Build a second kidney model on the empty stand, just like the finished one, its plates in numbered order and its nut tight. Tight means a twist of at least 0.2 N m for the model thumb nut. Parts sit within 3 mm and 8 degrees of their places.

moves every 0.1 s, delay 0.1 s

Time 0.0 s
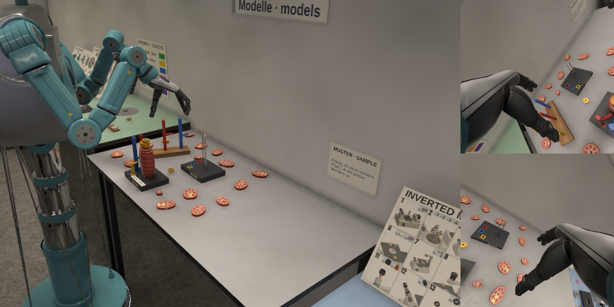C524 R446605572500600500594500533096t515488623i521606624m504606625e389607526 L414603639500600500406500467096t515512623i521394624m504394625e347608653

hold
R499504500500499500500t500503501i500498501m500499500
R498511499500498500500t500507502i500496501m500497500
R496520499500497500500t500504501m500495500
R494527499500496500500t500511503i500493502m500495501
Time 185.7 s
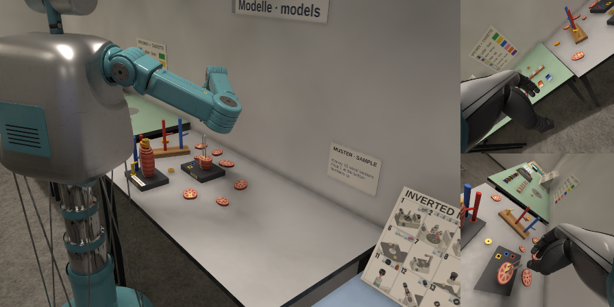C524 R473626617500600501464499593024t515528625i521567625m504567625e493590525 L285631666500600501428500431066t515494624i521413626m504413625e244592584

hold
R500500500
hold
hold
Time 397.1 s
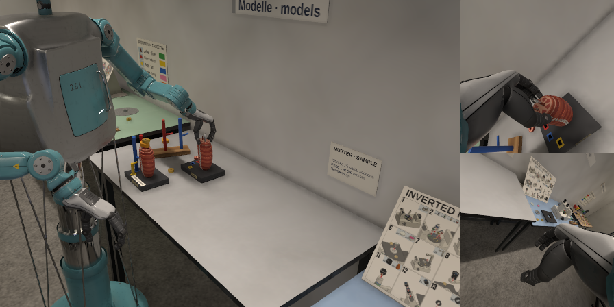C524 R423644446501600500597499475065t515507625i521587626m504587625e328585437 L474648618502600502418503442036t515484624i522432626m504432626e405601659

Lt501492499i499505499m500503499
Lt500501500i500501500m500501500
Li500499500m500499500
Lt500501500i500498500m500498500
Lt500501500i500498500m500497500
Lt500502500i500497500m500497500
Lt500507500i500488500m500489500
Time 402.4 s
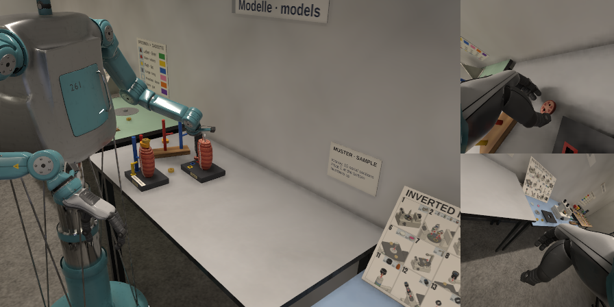C524 R423644446501600500597499475065t515507625i521587626m504587625e328585437 L463678657500600501502501400044t515483624i521424625m504424625e398608653

L501503500t500497500i500501500
L501507500t500493500i500504500m500502500
L501508500t500498500i500501500m500501500
L500508500t500501500m500501500
L500508500i500499500
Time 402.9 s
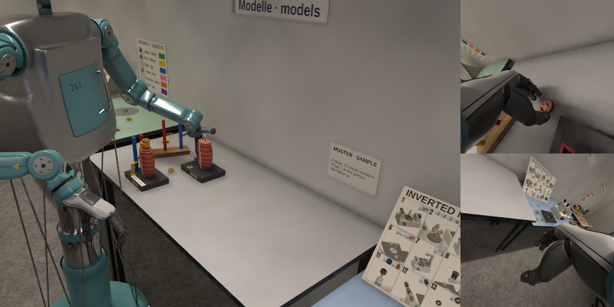C524 R423644446501600500597499475065t515507625i521587626m504587625e328585437 L463681657500600501502501400038t515479624i521426625m504425625e398609651

L500508500
L500506500
L500504500
L500503500
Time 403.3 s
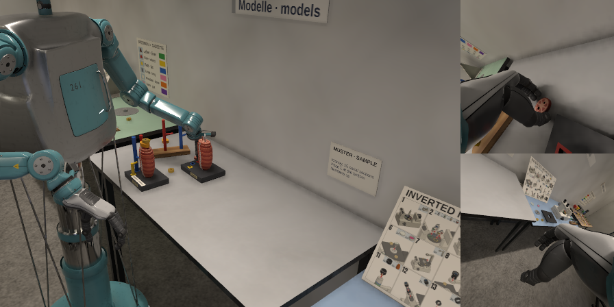C524 R423644446501600500597499475065t515507625i521587626m504587625e328585437 L463684657500600501502501400041t515481624i521425625m504425625e399609650

hold
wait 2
Lt500495500i500505500m500505500
hold
L500502500501500500500i500505500m500505500
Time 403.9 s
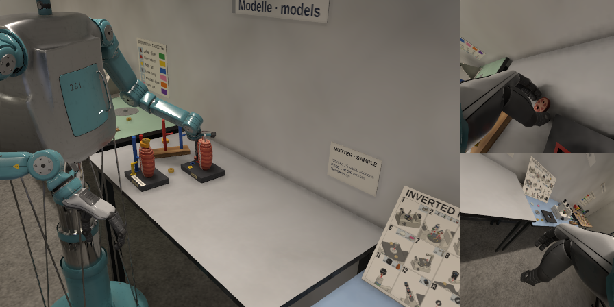C524 R423644446501600500597499475065t515507625i521587626m504587625e328585437 L464684657500600500502500400039t515480624i521426625m504426625e399609650

Lt500496500i500505500m500505500
L499502501t501496500i500505500m500505500
Lt501496500i500505500m500505500
Lt501495500i500505500m500505500
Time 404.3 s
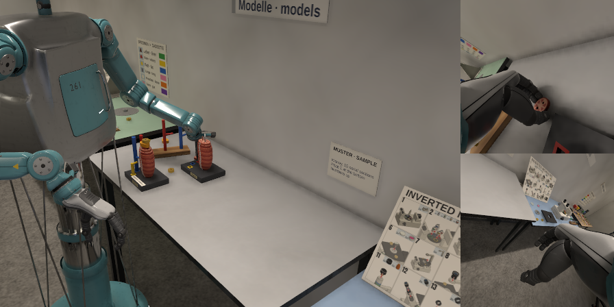C524 R423644446501600500597499475065t515507625i521587626m504587625e328585437 L464684656500600501502501400029t515477624i521434625m504434625e399609650

L499502501t501497500i500505500m500505500
Li500501500m500500499
Lt501491498i500503499m500501499
Lt501486497i500506498m500502499
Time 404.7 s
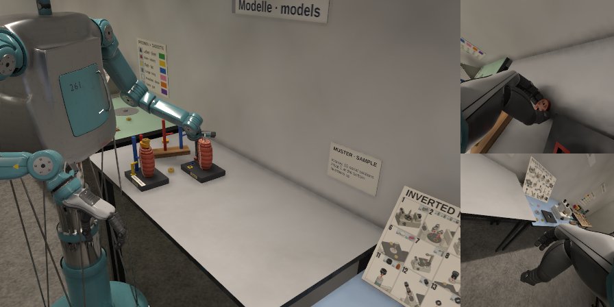C524 R423644446501600500597499475065t515507625i521587626m504587625e328585437 L464684656500600501502501400026t515478625i521436626m504436625e399609650

Lt501485496i500508497m500504499
Lt501485496i499509497m500505498
Lt501486497
hold
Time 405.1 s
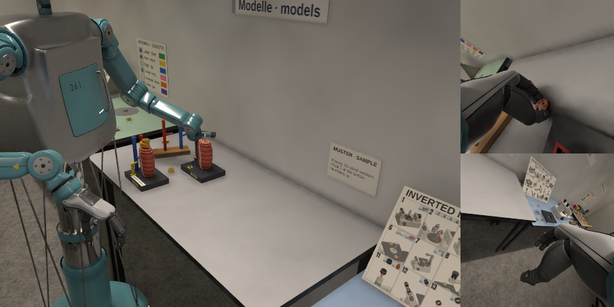C524 R423644446501600500597499475065t515507625i521587626m504587625e328585437 L464684656500600501502501400024t515475624i521437625m504436625e399609650

Lm501505499
hold
hold
hold
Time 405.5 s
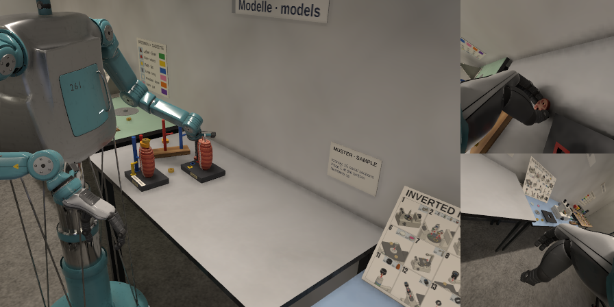C524 R423644446501600500597499475065t515507625i521587626m504587625e328585437 L464684657500600501502501400024t515476624i521437625m504436625e399609650

hold
L499501501
hold
L499500500
L499499500
L500497500
L500496500
L500494500
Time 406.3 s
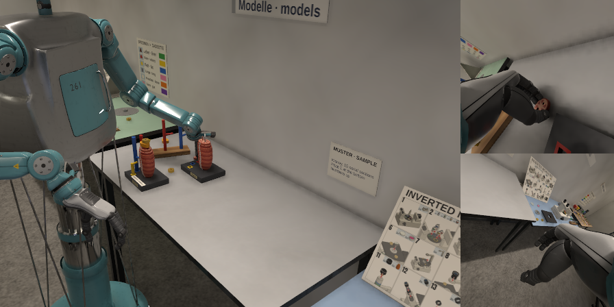C524 R423644446501600500597499475065t515507625i521587626m504587625e328585437 L463683657500600501502501400024t515475624i521437625m504436625e398609650

L500493500
hold
L500498500
hold
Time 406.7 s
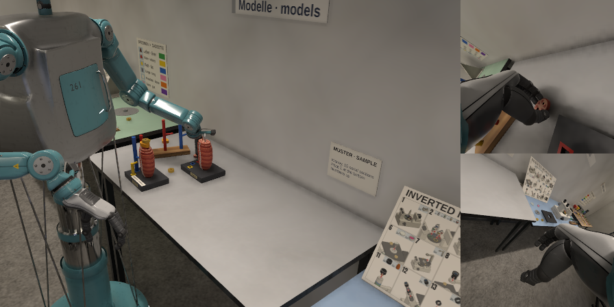C524 R423644446501600500597499475065t515507625i521587626m504587625e328585437 L463681656500600501502501400024t515475624i521437625m504436625e398609651

L500500500
L500499500500501500500
L500494500500502500500
L500487501500503500500
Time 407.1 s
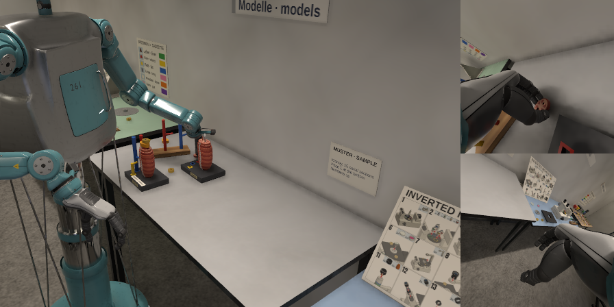C524 R423644446501600500597499475065t515507625i521587626m504587625e328585437 L463680657500600501501501400024t515475624i521437625m504436625e398609652

L500479501500505500500
L500472501500507500500e495488519
L500467501500511500500
L500465500500515500500
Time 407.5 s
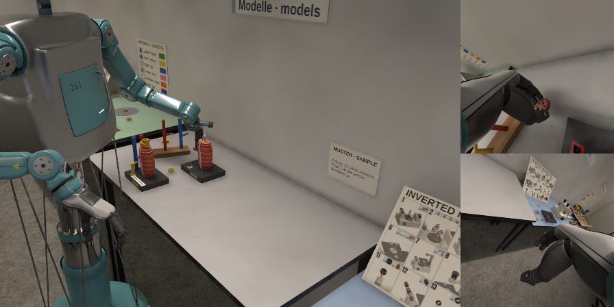C524 R423644446501600500597499475065t515507625i521587626m504587625e328585437 L463670657501600501493502400024t515475624i521437625m504436625e396606657

L500467498500517501500
L500470497499518501500
L499473497499518500500
L499474497500518500500
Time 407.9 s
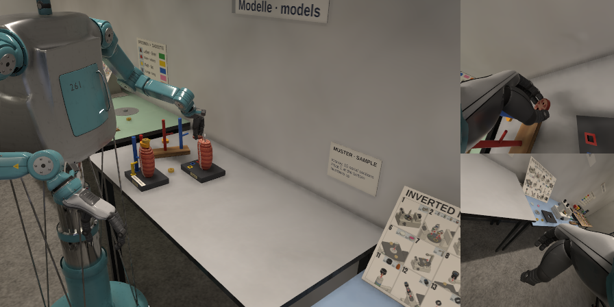C524 R423644446501600500597499475065t515507625i521587626m504587625e328585437 L463655656501600501465501407024t515475624i521437625m504436625e392596669

L499477497500515500500e497478520
L499481497500512500500
L499487498500509500500
L500491499500507501500
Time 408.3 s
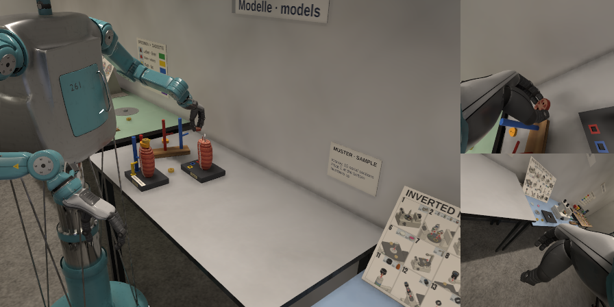C524 R423644446501600500597499475065t515507625i521587626m504587625e328585437 L463647655501600501448502415024t515475624i521437625m504436625e391588676

hold
L500499500
L500500500
Lt500486497i500508498m500505498
hold
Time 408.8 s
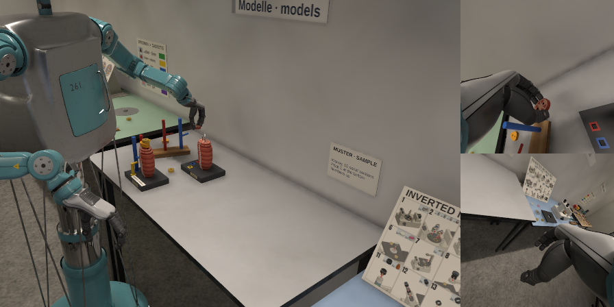C524 R423644446501600500597499475065t515507625i521587626m504587625e328585437 L463646655500600501445501417024t515475624i521437625m504436625e391587677

Le492511493
Le485524485
Le482530479
L500500500500500499500e483530476
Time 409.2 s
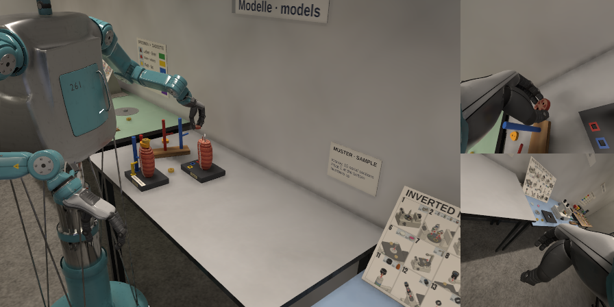C524 R423644446501600500597499475065t515507625i521587626m504587625e328585437 L463646655500600501445501417024t514475624i521437625m504436625e386595671

Le484528473
Le487527470
Le489526468
Le491524467
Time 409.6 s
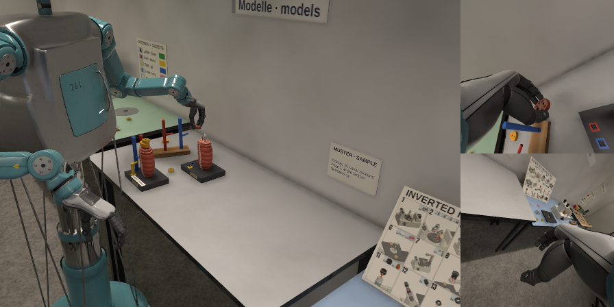C524 R423644446501600500597499475065t515507625i521587626m504587625e328585437 L463646655501600501445501417024t514475624i521437625m504436625e380606659

L500499499501502500500e494515477
L500498499501505500500e495504493
L501497498500509500500
L500495497500513500500
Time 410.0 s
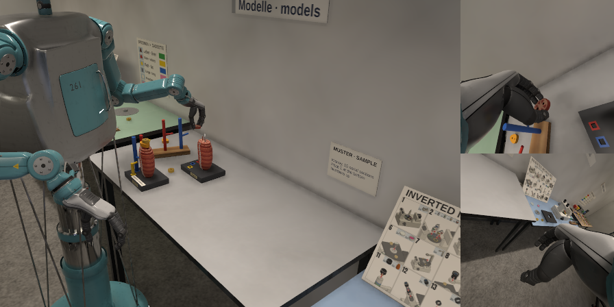C524 R423644446501600500597499475065t515507625i521587626m504587625e328585437 L463645654501600501439501421024t514475624i521437625m504436625e378610654

L501494496500516500500
L501494495500518500500
L502494494500519500500
L501494495500519500500
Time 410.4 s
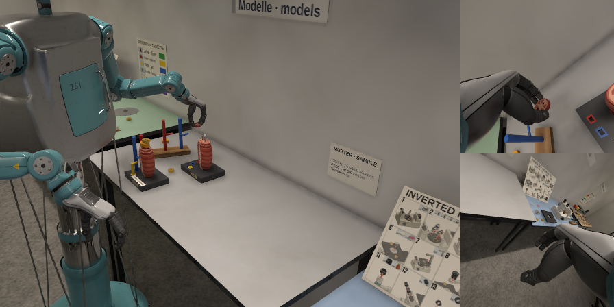C524 R423644446501600500597499475065t515507625i521587626m504587625e328585437 L464643652501600501421501439024t514475624i521437625m504436625e375605660

L501494495500519500500
L501494494499519500500
L502494494499520500500
L502494495500520500500
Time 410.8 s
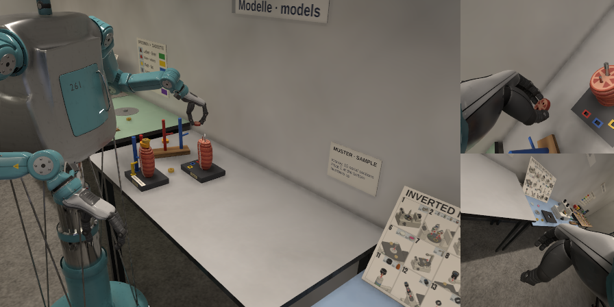C524 R423644446501600500597499475065t515507625i521587626m504587625e328585437 L464640650501600501407501464024t514475624i521437625m504436625e373599667

L501494495500519500500e499480519
L501493495500519500500
L502493495499519500500
L502493494499519500500
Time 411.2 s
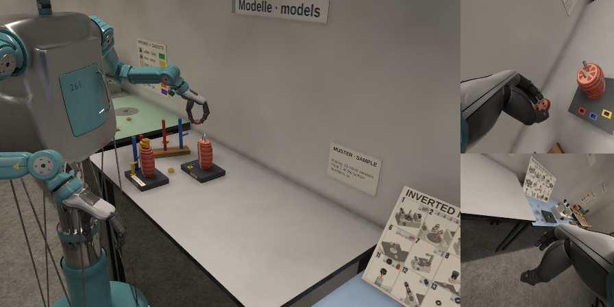C524 R423644446501600500597499475065t515507625i521587626m504587625e328585437 L465637647501600501400501492024t514475624i521437625m504436625e373591675

L501493494500519500500
L500494495500519500500
L501494495500519500500
L501494495500519500500
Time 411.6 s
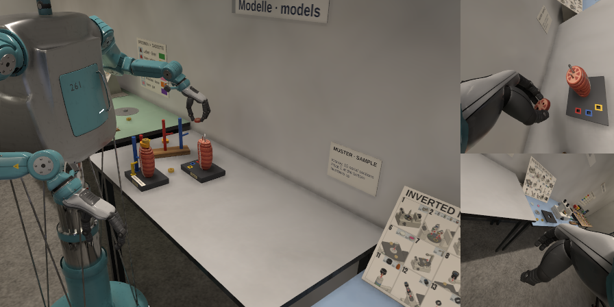C524 R423644446501600500597499475065t515507625i521587626m504587625e328585437 L465635645501600500401501517024t514475624i521437625m504436625e374584679

L501494495500520500500
L501494494499520500500
L502496493499519500500
L502497492500519500500
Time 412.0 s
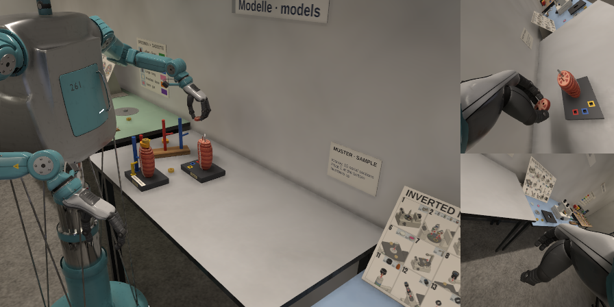C524 R423644446501600500597499475065t515507625i521587626m504587625e328585437 L466632642502600500412502547024t514475624i521437625m504436625e380573685

L501499492500519500500t502486497m500506497
L501500491500519500500
L502500491500519500500
L502500491500520500500
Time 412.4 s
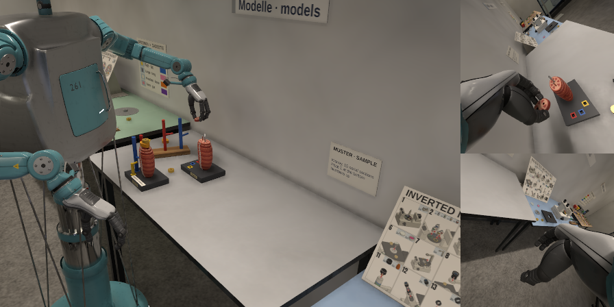C524 R423644446501600500597499475065t515507625i521587626m504587625e328585437 L466632639501600500426501567024t515475624i521437625m504437625e385569686

L502500491500520500500
L502499491500519500500
L501499491500519500500
L501499491500520500500
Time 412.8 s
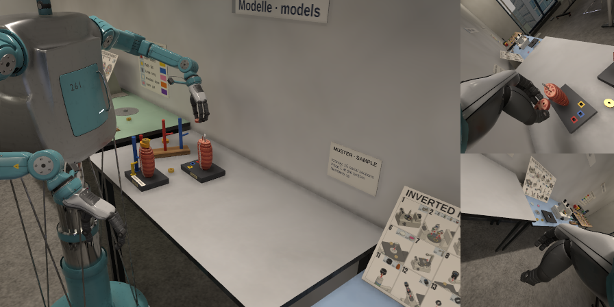C524 R423644446501600500597499475065t515507625i521587626m504587625e328585437 L467632634501600499452501587024t515475624i521437625m504437625e395564686

L502499491500520499500
L502499491500519499500
L501500491500519500500
L501499491500519500500
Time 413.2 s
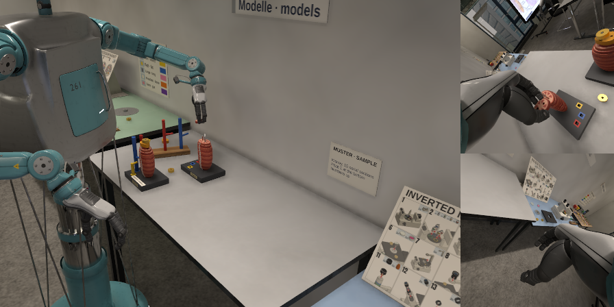C524 R423644446501600500597499475065t515507625i521587626m504587625e328585437 L468631631502600499479501598024t515475624i521437625m504437625e401569683

L501499491500519500500
L502499491500519500500
L502500491500519500500
L502500491500519500500
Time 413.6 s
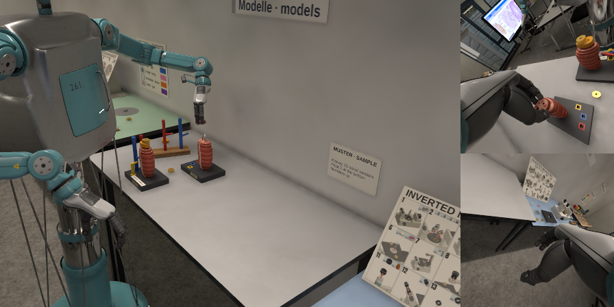C524 R423644446501600500597499475065t515507625i521587626m504587625e328585437 L468631627502600498507502600024t515475624i521437625m504437625e408576677

L501500491500520500500t500486497
L501499491500520500500
L501499490500519500500
L502500490500519500500
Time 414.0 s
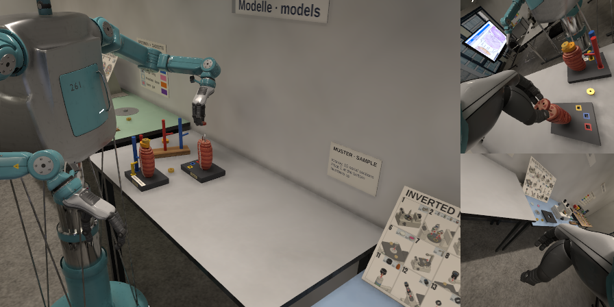C524 R423644446501600500597499475065t515507625i521587626m504587625e328585437 L469631623501600497535502594024t515475624i521437625m504437625e415581671

L502500491501519500500e519502486
L502499491500519500500e518500486
L501499492500518500500
L501500492500517500500
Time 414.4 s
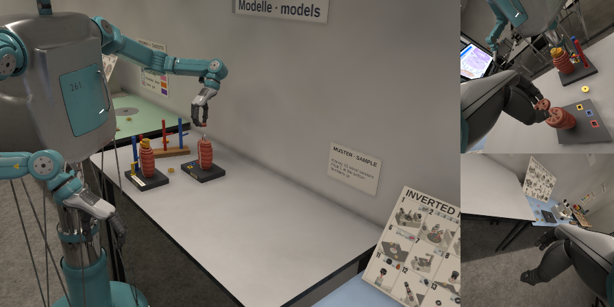C524 R423643446501600500597499475065t515507625i521587626m504587625e328585437 L469631619501600497560502580024t515475624i521437625m504437625e423582665

L501500493501515500500
L502499493500514500500
L501499494500512500500
L501499495500510500500e509497493
